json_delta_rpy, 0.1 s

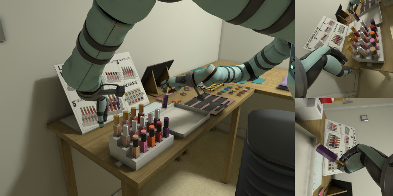R 507 -214 138, 57 -44 -70, 81 47 36, 12, tips 12 27 104, 17 51 106, 3 52 105. L 567 194 173, 0 0 -100, -46 89 0, 21, tips 13 -22 104, 18 -56 105, 4 -56 105. Base. Camera 224 652 466, 37 -85 -37, -92 -40 0

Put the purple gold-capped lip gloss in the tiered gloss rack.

{"right": {"position": {"x": 1.8, "y": 11.8, "z": 5.2}, "rotation": {"roll": -3.0, "pitch": -1.2, "yaw": 2.7}, "grip": 0.00}, "left": {"position": {"x": 0.1, "y": 0.3, "z": -0.1}, "grip": 0.27}}
